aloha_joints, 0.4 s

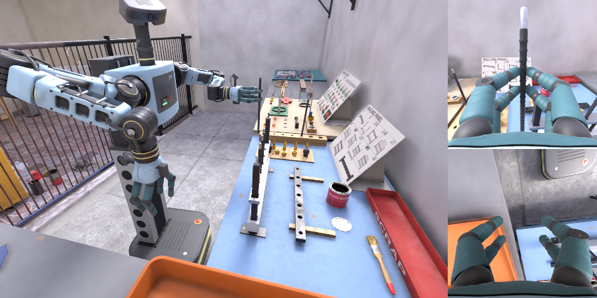R joints 43 126 -58 129 105 -68 -71, 272 -458 222, 0 0 -100, 18 98 0, 59, tips 19 -38 131, 19 37 131, -19 37 131, -19 -37 131. L joints 65 60 -84 143 160 74 -1, 502 127 366, 99 -15 0, -15 -99 0, 7, tips 19 13 131, 19 -11 131, -19 -11 131, -19 13 131. Torso joints 691. Base. Camera 557 -865 618, -20 86 -47, 98 21 -3
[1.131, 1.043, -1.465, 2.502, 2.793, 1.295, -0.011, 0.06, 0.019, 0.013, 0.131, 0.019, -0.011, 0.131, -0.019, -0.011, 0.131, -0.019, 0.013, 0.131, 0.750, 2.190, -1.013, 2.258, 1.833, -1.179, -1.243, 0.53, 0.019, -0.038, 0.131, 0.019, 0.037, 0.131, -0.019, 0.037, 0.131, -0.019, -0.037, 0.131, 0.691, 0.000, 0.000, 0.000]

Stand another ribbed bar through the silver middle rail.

[1.116, 0.468, -1.473, 2.272, 2.752, 1.588, -0.170, 0.00, 0.019, 0.009, 0.130, 0.019, -0.005, 0.129, -0.019, -0.006, 0.129, -0.019, 0.007, 0.128, 0.752, 2.195, -1.016, 2.260, 1.836, -1.178, -1.246, 0.53, 0.019, -0.038, 0.131, 0.019, 0.038, 0.131, -0.019, 0.038, 0.131, -0.019, -0.038, 0.131, 0.691, 0.000, 0.000, 0.000]
